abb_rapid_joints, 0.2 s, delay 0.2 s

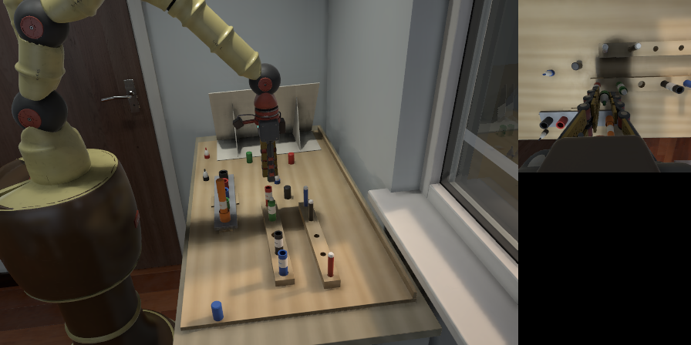R joints 4 20 32 85 1 42 -5, 624 -37 162, 0 1 -100, 0 -100 -1, 20. Torso joints 274. Base. Camera 526 -1025 732, 6 87 -49, 99 -10 -7
MoveAbsJ [4.0,19.9,32.5,85.1,0.9,42.2,-4.8], vmax, fine, tool0;
g_MoveTo 20.0;
Set_torso [273.9];
Set_base [0.0,0.0,0.0];

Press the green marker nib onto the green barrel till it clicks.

MoveAbsJ [8.2,20.7,33.3,85.2,0.4,40.5,-8.6], vmax, fine, tool0;
g_MoveTo 10.4;
Set_base [0.2,-0.1,0.0];
